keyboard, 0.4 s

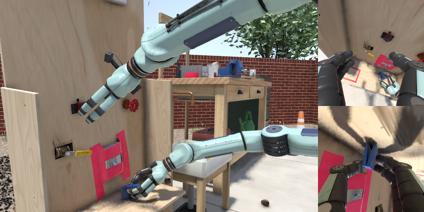R -113 432 1012, -83 56 2, 17 27 -95, 17, tips 0 -19 175, 15 21 178, -15 19 177. L -183 48 728, -68 54 51, 30 -42 85, 100, tips 0 63 177, 15 -60 178, -15 -60 178. Camera 477, 0 7 100, 100 -1 0

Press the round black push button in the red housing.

R> x15 L> d5 r4 s4
